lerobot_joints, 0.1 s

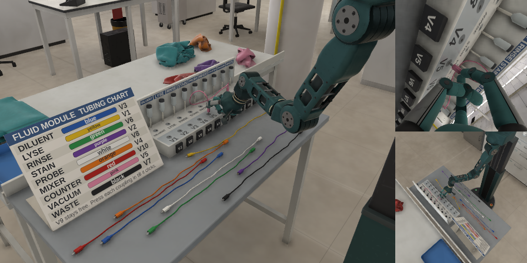R joints 19 17 84 9 -78 -22, 628 -122 978, 89 4 -45, 45 3 90, 13, tips 0 29 106, 7 4 151, -7 4 151. Torso joints 815. Base. Camera -168 782 1625, 59 -60 -54, -72 -69 0
{"j1.pos": 19.2, "j2.pos": 16.7, "j3.pos": 83.6, "j4.pos": 8.6, "j5.pos": -78.4, "j6.pos": -22.2, "grip.pos": 9, "thumb_x.pos": 0.0, "thumb_y.pos": 29.0, "thumb_z.pos": 105.8, "index_x.pos": 6.8, "index_y.pos": 3.9, "index_z.pos": 150.7, "middle_x.pos": -6.9, "middle_y.pos": 4.0, "middle_z.pos": 150.7, "t1.pos": 814.6, "forward.pos": 0.0, "left.pos": 0.0, "turn_left.pos": 0.0}

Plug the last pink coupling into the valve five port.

{"j1.pos": 19.4, "j2.pos": 17.5, "j3.pos": 81.3, "j4.pos": 8.7, "j5.pos": -77.0, "j6.pos": -22.6, "grip.pos": 7, "thumb_x.pos": 0.0, "thumb_y.pos": 28.9, "thumb_z.pos": 105.9, "index_x.pos": -4.9, "index_y.pos": -2.3, "index_z.pos": 143.2, "middle_x.pos": 4.8, "middle_y.pos": -2.2, "middle_z.pos": 143.3, "t1.pos": 814.6, "forward.pos": 0.0, "left.pos": 0.0, "turn_left.pos": 0.0}
